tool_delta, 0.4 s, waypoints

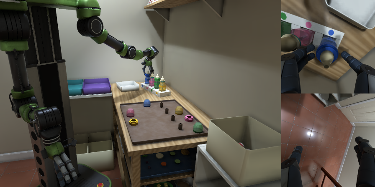R -268 520 553, 46 73 -50, 50 -68 -54, 126, tips 0 -75 146, 12 74 147, -12 74 147. L 70 420 1801, 0 100 0, -66 0 75, 65, tips 0 42 145, 12 -41 147, -12 -40 146. Base. Camera 1350, 0 32 95, 100 0 0

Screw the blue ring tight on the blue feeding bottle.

R499500500i500500500m500500500 L500501499500500488501t500500500i500500500m500499500 B500500500
